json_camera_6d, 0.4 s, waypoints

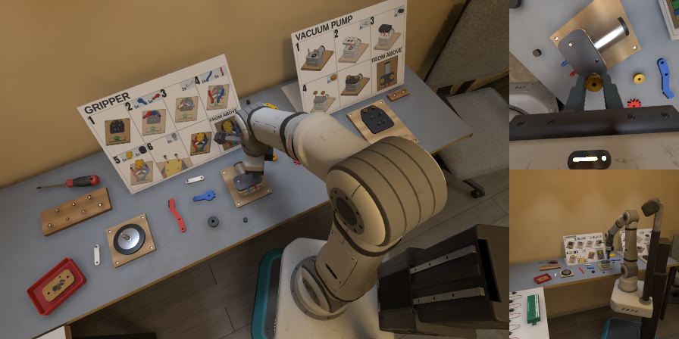R 5 0 841, 3 47 88, 6 -88 47, 24. Base. Camera 1651, -3 -47 -88
{"arm": {"position": [0.005, 0.000, 0.841], "rotation": [-0.997, -0.043, 0.056, 0.064, -0.882, 0.467], "gripper": 0.024}, "base": [0.000, 0.000, 0.000]}

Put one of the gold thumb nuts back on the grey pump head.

{"arm": {"position": [0.005, 0.001, 0.843], "rotation": [-0.998, -0.044, 0.055, 0.064, -0.883, 0.465], "gripper": 0.015}, "base": [0.000, 0.000, 0.000]}
